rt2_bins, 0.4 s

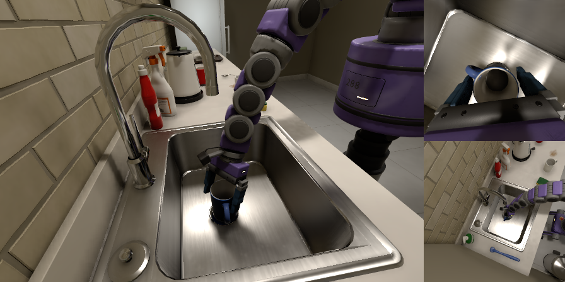R 703 162 73, 32 20 -93, 53 -85 0, 94. Camera 774 522 504, -14 -83 -54, -97 22 -8

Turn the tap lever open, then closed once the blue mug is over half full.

0 113 115 176 129 126 127 0
